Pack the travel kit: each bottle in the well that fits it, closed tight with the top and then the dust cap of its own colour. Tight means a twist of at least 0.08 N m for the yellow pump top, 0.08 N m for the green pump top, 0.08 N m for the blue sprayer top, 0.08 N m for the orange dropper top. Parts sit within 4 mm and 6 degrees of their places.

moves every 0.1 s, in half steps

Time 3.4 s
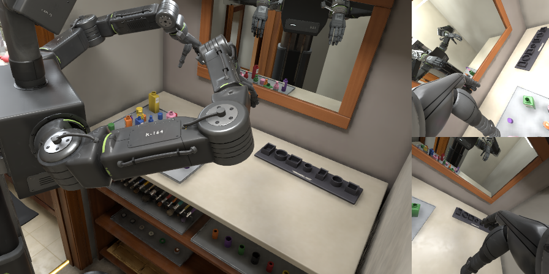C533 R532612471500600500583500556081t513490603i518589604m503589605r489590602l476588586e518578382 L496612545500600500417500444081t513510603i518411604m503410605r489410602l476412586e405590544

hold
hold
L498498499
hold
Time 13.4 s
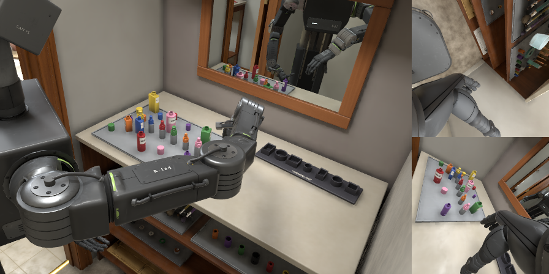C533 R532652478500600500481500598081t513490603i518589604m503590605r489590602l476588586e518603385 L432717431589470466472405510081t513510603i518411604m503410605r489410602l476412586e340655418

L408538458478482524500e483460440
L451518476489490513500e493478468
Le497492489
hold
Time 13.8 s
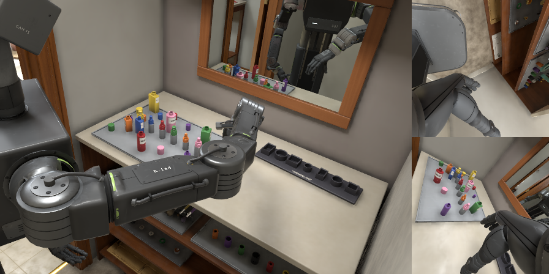C533 R532653478500600500481500598081t513490603i518589604m503590605r489590602l476588586e518603385 L420722426595478476481403517081t513510603i518411604m503410605r489410602l476412586e338650410

hold
L500500500
hold
B502501503
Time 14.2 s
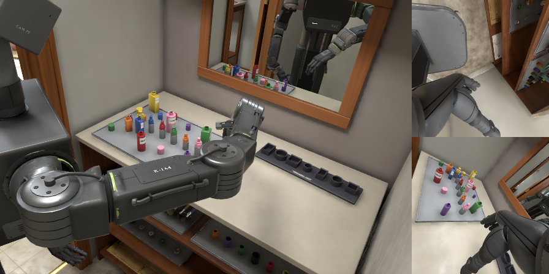C533 R532653478500600500481500598081t513490603i518589604m503590605r489590602l476588586e518603385 L420722426595478476482403517081t513510603i518411604m503410605r489410602l476412586e338650410

B506504512
B513509524
B520514538
B527519550
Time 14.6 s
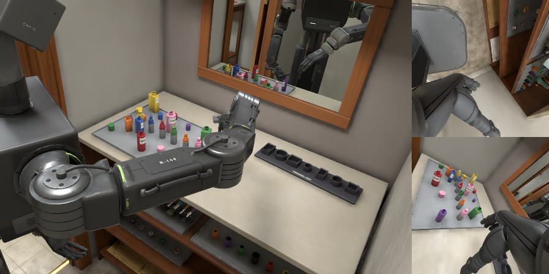C533 R528652490500600501475499597081t513490603i518589604m503590605r489590602l476588586e520603397 L419722432596478482480403516081t513510603i518411604m503410605r489410602l476412586e338650411

B532523561
B536526569
B539529576
B541530580
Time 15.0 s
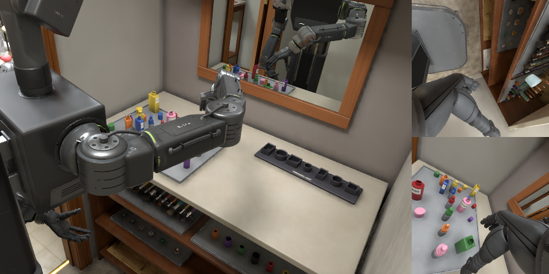C533 R511653529500600500457500591081t513490603i518589604m503590605r489590602l476588586e520603435 L415722451598478501478403512081t513510603i518411604m503410605r489410602l476412586e339650415

B541531581
B540531580
B539530576
B537527570
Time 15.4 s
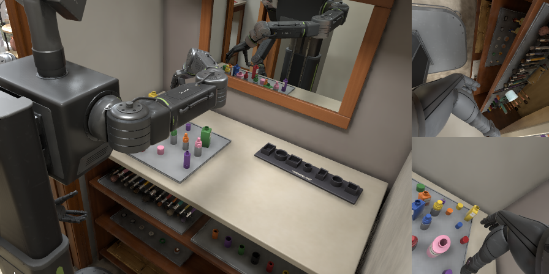C533 R480653569500600500438500579081t513490603i518589604m503590605r489590602l476588586e511603479 L405722471595478522476403507081t513510603i518411604m503410605r489410602l476412586e339650419

B533523562
B527519553
L501498496500500500500 B521515541
B515510528
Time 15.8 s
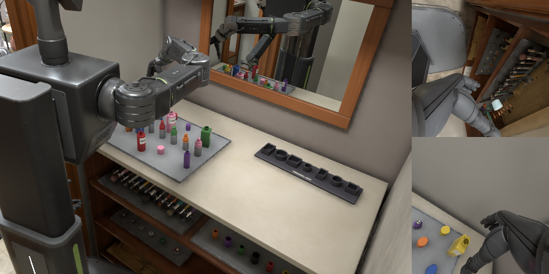C533 R457653590500600500428500569081t513490603i518589604m503590605r489590602l476588586e500603508 L396722482591478536475403503081t513510603i518411604m503410605r489410602l476412586e339650421

B508505514
hold
hold
hold
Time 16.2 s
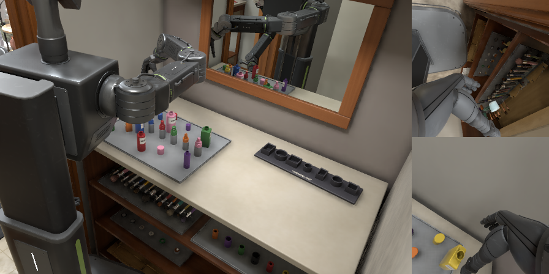C533 R451652594500600500425500566081t513490603i518589604m503590605r489590602l476588586e497603512 L394722485589478539475403502081t513510603i518411604m503410605r489410602l476412586e339650422

hold
hold
hold
hold
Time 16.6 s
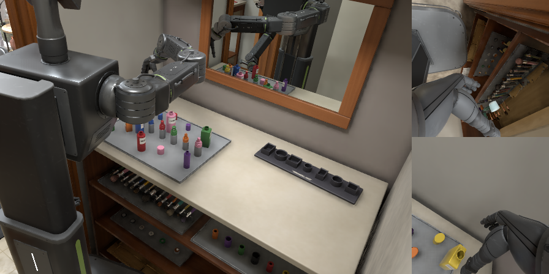C533 R451653595500600500425500566081t513490603i518589604m503590605r489590602l476588586e497603512 L394722485589478539475403503081t513510603i518411604m503410605r489410602l476412586e339650422

hold
hold
Rr500497501
Ri501500500m501500500r500480500l501490505
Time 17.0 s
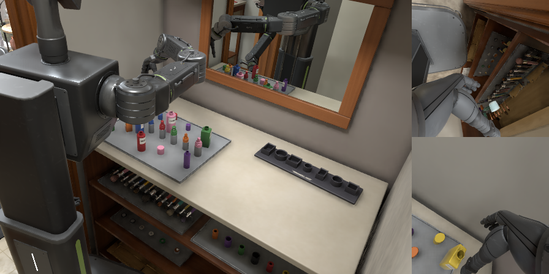C533 R451653594500600500425500566081t513490603i518589604m503590605r489589602l476588586e497603512 L394722485589478539475403503081t513510603i518411604m503410605r489410602l476412586e339650422

Ri502500500r501451484l504464503
Rm502500500r502450462l506447484
Rr502470458l504459461
Rl501483465
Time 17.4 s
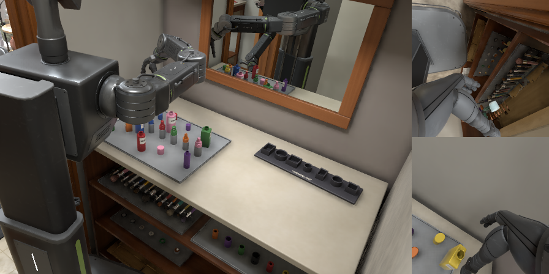C533 R451653594500600500425500566081t513490603i520589604m505590605r491534568l482533571e497603512 L394722485589478539475403503081t513510603i518411604m503410605r489410602l476412586e339650422

Rl500500482
Rr500500495l501501494
R503500497t500504501i500493501m500496500l501500497
R511502493t500509501i500488501m500491500
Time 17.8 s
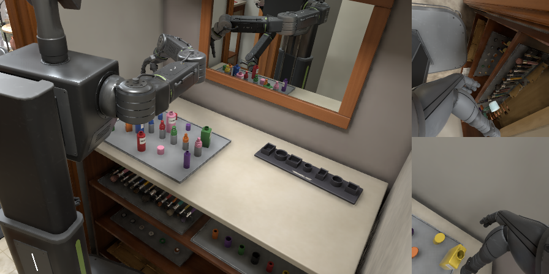C533 R451653594500600500425500566081t513490604i520587605m505589605r492534557l482533551e497603512 L394722485589478539475403503081t513510603i518411604m503410605r489410602l476412586e339650422

R516512488i500493501m500488500l500500499
R520536490500502500500t500506500i500496500m500495500
R518558491t500505500i500497500m500495500
R513568492t500506501r500500499
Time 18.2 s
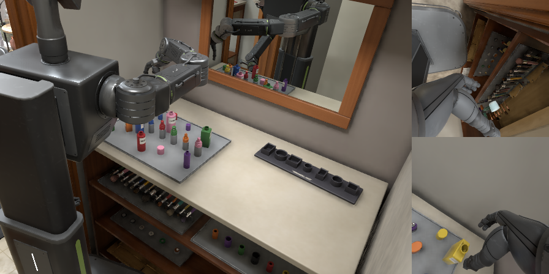C533 R453657593500600500426500567066t513500604i520577606m505579605r492534556l482533550e499605511 L394722485589478539475403503081t513510603i518411604m503410605r489410602l476412586e339650422

R506560494500502500500t500501500i500501500m500499500
R504538495t500506500i500498500m500498500
Rt500515499i500493500m500493499r500501498l500500498
Rt500499500i500499500m500499500r500500501l501500500
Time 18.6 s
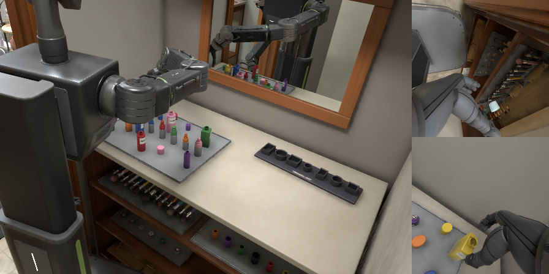C533 R454665593500600500426500567053t513508605i520574606m505574605r492534555l482533550e499610510 L394722485589478539475403503081t513510603i518411604m503410605r489410602l476412586e339650422

Rt500495500r500500501l500500501
Rl500500501
hold
hold
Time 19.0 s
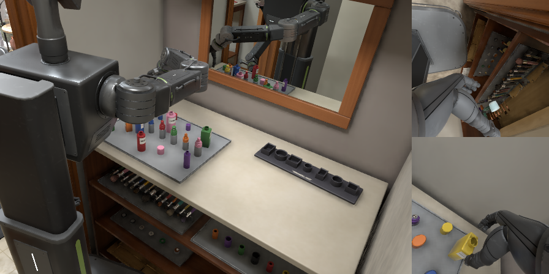C533 R454665593500600500426500567059t513504605i520576606m505575605r492534556l482533550e500610510 L394722485589478539475403503081t513510603i518411604m503410605r489410602l476412586e339650422

R499498497
R499498496
hold
hold
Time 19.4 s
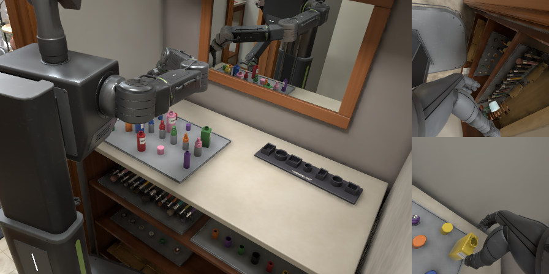C533 R454665592500600500426500567060t513503605i520576606m505575605r492534556l482533550e500610510 L394722485589478539475403503081t513510603i518411604m503410605r489410602l476412586e339650422

hold
R498506499
R497516501500498500500
R497528501
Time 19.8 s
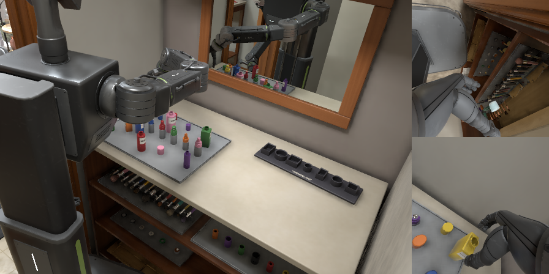C533 R454666593500600500426500567060t513503605i520576606m505575605r492534556l482533550e499610510 L394722485589478539475403503081t513510603i518411604m503410605r489410602l476412586e339650422

R499536502
R500538500
R501534498
hold
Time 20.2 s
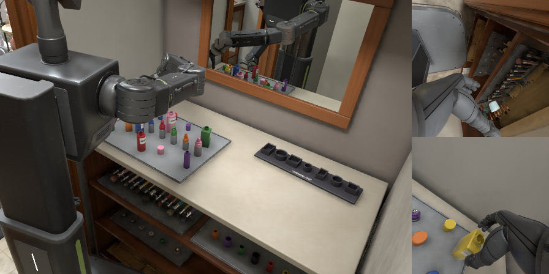C533 R454671593500600500426500567060t513503605i520576606m505575605r492534556l482533550e497614511 L394722485589478539475403503081t513510603i518411604m503410605r489410602l476412586e339650422

R501510498
hold
hold
hold
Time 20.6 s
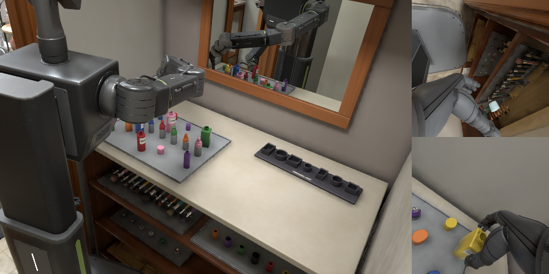C533 R454674593500600500426500567060t513503605i520576606m505575605r492534556l482533550e497615511 L394722485589478539475403503081t513510603i518411604m503410605r489410602l476412586e339650422

Rt500502500i500498500m500497500
Rt500504500i500496500m500495500
Rt500504500m500495500
Rt500504500i500496500m500495500
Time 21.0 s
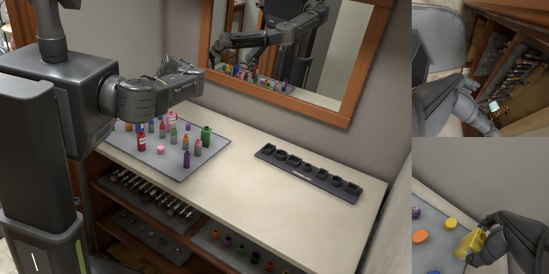C533 R454674593500600500426500567053t513507605i520572606m505571605r492534556l482533550e497615511 L394722485589478539475403503081t513510603i518411604m503410605r489410602l476412586e339650422

Rt500504500i500496500m500495500
Rt500504500i500496500m500495500
Rt500504500i500496500m500495500
Rt500499500i500495500m500499500
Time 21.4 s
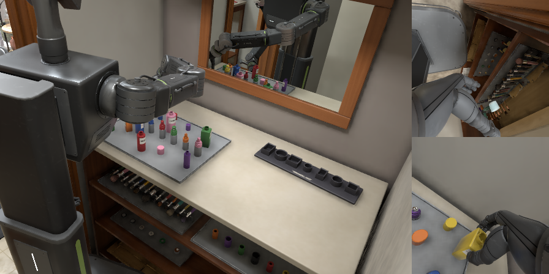C533 R454674593500600500426500567045t513510605i520568606m505566605r492534556l482533550e497615511 L394722485589478539475403503081t513510603i518411604m503410605r489410602l476412586e339650422

R501494496i500495500
R504472495i500498500m500501500e510478501
R511448491t500507499m500497499l500500499
R536428480500510500500t500513499i500497499m500494499r500500498l500500498
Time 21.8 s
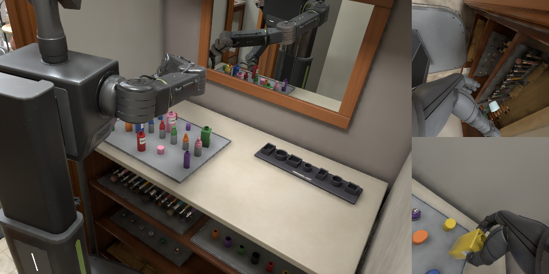C533 R455670593500600500426500567044t513509605i520565606m505566605r492534556l482533550e498613510 L394722485589478539475403503081t513510603i518411604m503410605r489410602l476412586e339650422

R563424466500522500500t501515498i500494499m500493498l501500498
R596436449500534500500r500500497l501500498
R616454438499542502500t501514498i499492499m500492498l501501498e610448426
R625474430499546502500r500500498e606452416
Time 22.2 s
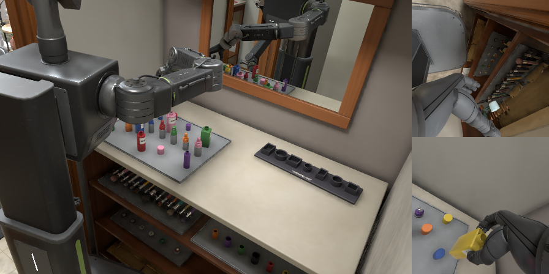C533 R467660586500600501437500577042t513511604i520565605m506565605r492534553l483533547e513604502 L394722485589478539475403503081t513510603i518411604m503410605r489410602l476412586e339650422

R625488429499548502500r500500498l500500498
R624496428497548501500
R623498430498548499500r500500498l500500498
R624502434498548499500
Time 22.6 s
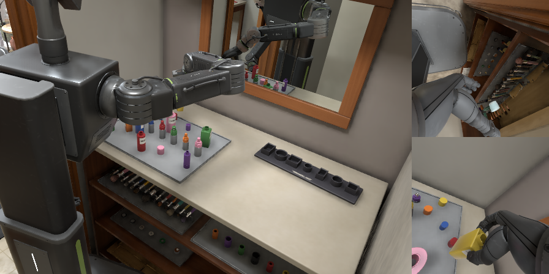C533 R488658575500600500460499591041t513511604i520565605m506565605r492534551l482533545e528599488 L394722485589478539475403503081t513510603i518411604m503410605r489410602l476412586e339650422

R623502436500548500500r500500498l500501498
R625502437500548500500e549494411
R624502434500548500500e542494413
R626500435498548499500r500501499l500501499e535494417
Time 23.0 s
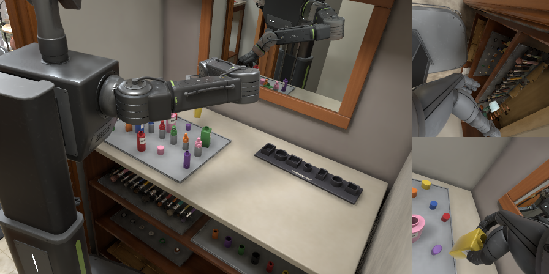C533 R508659565500600501486499599041t513511604i520565605m506565605r492533549l482534544e536598473 L394722485589478539475403502081t513510603i518411604m503410605r489410602l476412586e339650422

R625502437498548499500e529500421
R622498438498548499500e525502422
R621498437500548500500e520502423
R621498436500548500500r499501499e517502428
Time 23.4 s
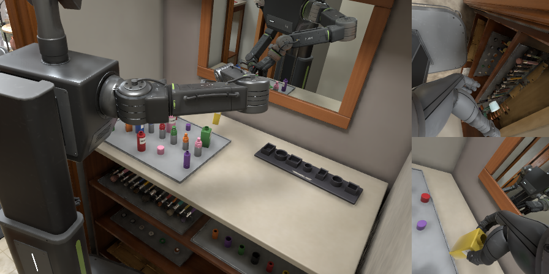C533 R528659555499600500513500599041t513511604i520565605m506565605r492534548l482535543e541598460 L394722485589478539475403503081t513510603i518411604m503410605r489410602l476412586e339650422

R624498434500548500500
R626496433499548497500
R627498431499548497500
R626498433499548497500
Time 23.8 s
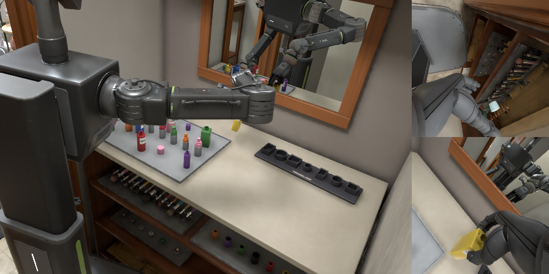C533 R549659544500600500539500592041t513511604i520565605m506565605r491535547l482535543e543599449 L394722485589478539475403503081t513510603i518411604m503410605r489410602l476412586e339650422

R625498437500546500500
R620504439500536500500
R613512441500524500500
R592526449
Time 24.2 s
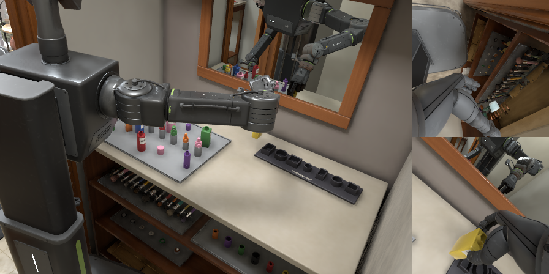C533 R569660534499600501558500581041t513511604i520565605m506565605r491535547l482535543e543600442 L394722485589478539475403502081t513510603i518411604m503410605r489410602l476412586e339650422

R566536462
R537530476499502497500
R516516490
R503504497
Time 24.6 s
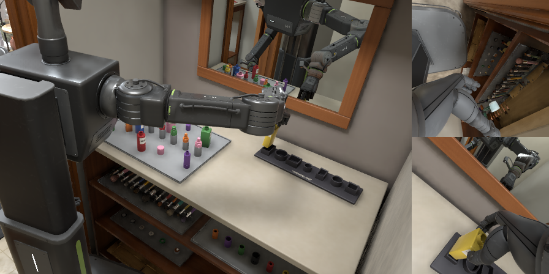C533 R578665528499600500560500580041t513511604i520565605m506565605r491535547l482535543e543601440 L394722485589478539475403502081t513510603i518411604m503410605r489410602l476412586e339650422

hold
hold
hold
hold
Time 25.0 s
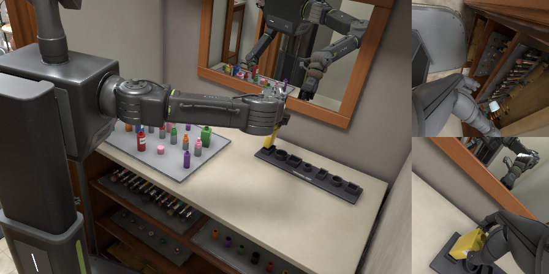C533 R578665528500600500560500580041t513511604i520565605m506565605r491535547l482535543e543601440 L394722485589478539475403502081t513510603i518411604m503410605r489410602l476412586e339650422

R495498503
hold
hold
hold
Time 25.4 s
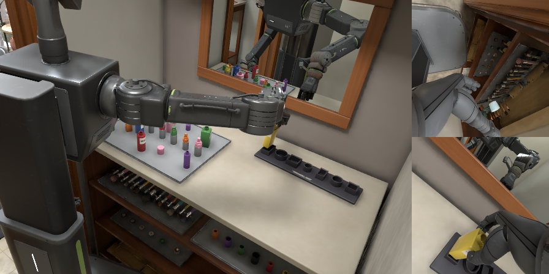C533 R578665529500600500560500580041t513511604i520565605m506565605r491535547l482535543e543601441 L394722485589478539475403502081t513510603i518411604m503410605r489410602l476412586e339650422

Rt502514498r500501500
hold
hold
R496498501497498495500
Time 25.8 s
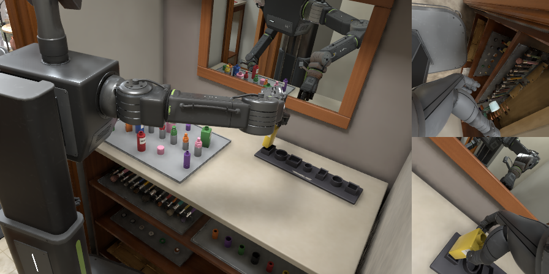C533 R578665529500600500560500580041t514511604i520565605m506565605r491536547l482535543e543601441 L394722485589478539475403502081t513510603i518411604m503410605r489410602l476412586e339650422

R493500502493498483500
R492504504491498481500e501494509
R495508503493498483500
R497510501
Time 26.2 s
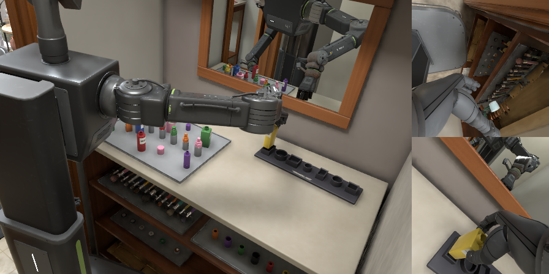C533 R578666529508600496559498581041t514511604i520565605m506564605r491536547l482535543e543601442 L394722485589478539475403502081t513510603i518411604m503410605r489410602l476412586e339650422

R498512499
R499512497500500500500
R499512497t500515498i500493499m499493499
R499512497
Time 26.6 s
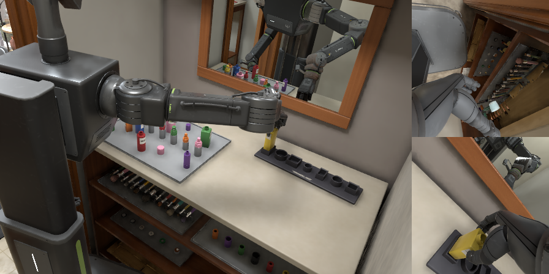C533 R578668529510599496559498581041t514511604i520565605m506565605r491536547l482535543e543601443 L394722485589478539475403502081t513510603i518411604m503410605r489410602l476412586e339650422

R498512499
R498512499
R497512501
R496512501
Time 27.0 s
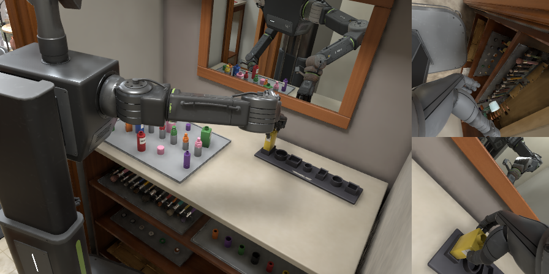C533 R578670529509599496559498581041t514511604i520565605m505565605r491536547l482535543e543602443 L394722485589478539475403502081t513510603i518411604m503410605r489410602l476412586e339650422

R496512501
R496510501
hold
hold
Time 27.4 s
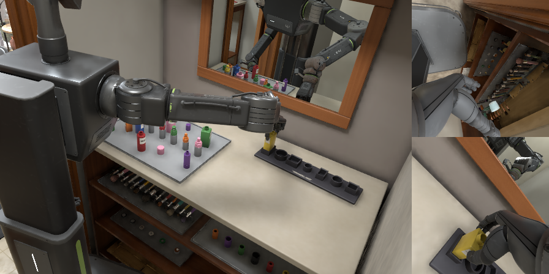C533 R578672529509599496559498581041t513511604i520565605m505565605r491536547l482535543e543602444 L394722485589478539475403502081t513510603i518411604m503410605r489410602l476412586e339650422

hold
R496498499t500511499i500495499m500494499
R497496497t500504500i500498500m500498500
R499492497t500499500i500501500m500501500
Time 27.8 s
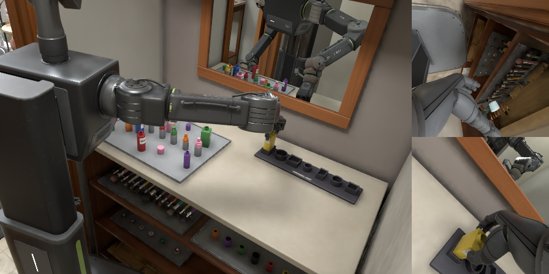C533 R577672529509599496559498581042t513510604i520565605m505565606r491536547l482535543e543602444 L394722485589478539475403502081t513510603i518411604m503410605r489410602l476412586e339650422

R496486499t500499500i500501500m500501500
R489470501t500498500i500502500m500502500
R475454505500498500500t500498500i500502500m500502500
R442452511500490500500t500495500i500506500m500507500r500499501l500500501
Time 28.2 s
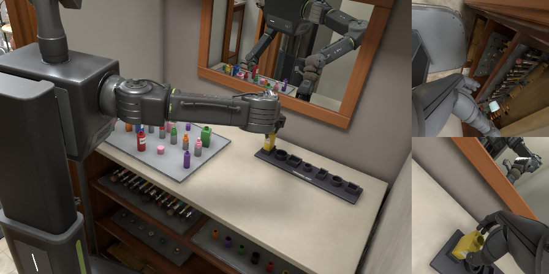C533 R577670529509599496559498581046t513508604i520567605m505567606r491536547l482535543e543601442 L394722485589478539475403502081t513510603i518411604m503410605r489410602l476412586e339650422

R407458517499478502500t500497500i500506500r500499504
R380474523499466502500r500499503l500498504
R368484525499460504500r500499505l501497504
R362494525499456504500r500499504l501499504e499492508 Le500502500
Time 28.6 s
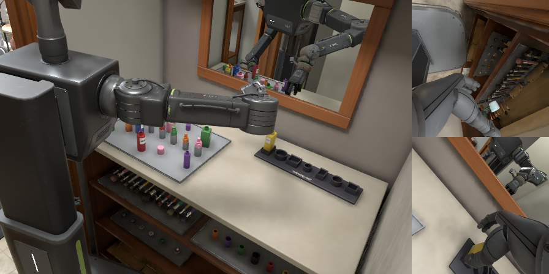C533 R563664532510599497548498587056t513505605i520573605m505573606r491535551l482534545e543601440 L394722485589478539475403502081t513510603i518411604m503410605r489410602l476412586e339650422

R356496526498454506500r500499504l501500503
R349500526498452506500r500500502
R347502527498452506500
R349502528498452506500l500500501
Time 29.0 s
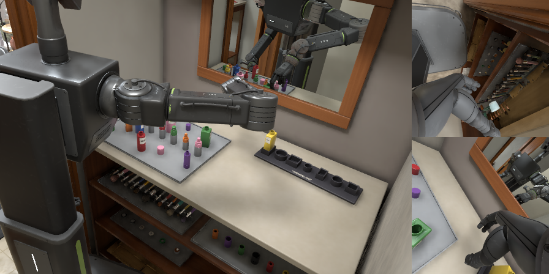C533 R540663537508600498525500597056t513505604i520573605m505573606r491534555l482533549e543600444 L394722485589478539475403502081t513510603i518411604m503410605r489410602l476412586e339650422

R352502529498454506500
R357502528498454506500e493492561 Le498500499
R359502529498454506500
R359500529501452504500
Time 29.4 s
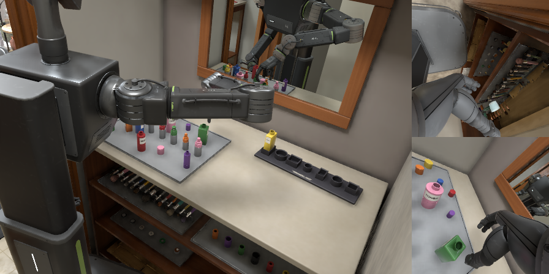C533 R513664542506600499496501600056t513505604i520573605m505573606r491534555l482533550e542599453 L394722485589478539475403503081t513510603i518411604m503410605r489410602l476412586e339650422

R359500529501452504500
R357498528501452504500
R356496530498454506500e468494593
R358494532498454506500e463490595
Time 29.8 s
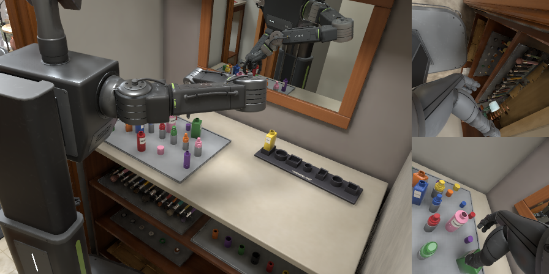C533 R490664547504600500470501595056t513505604i520573605m505573606r491534555l482533550e539599467 L394722485589478539475403503081t513510603i518411604m503410605r489410602l476412586e339650422

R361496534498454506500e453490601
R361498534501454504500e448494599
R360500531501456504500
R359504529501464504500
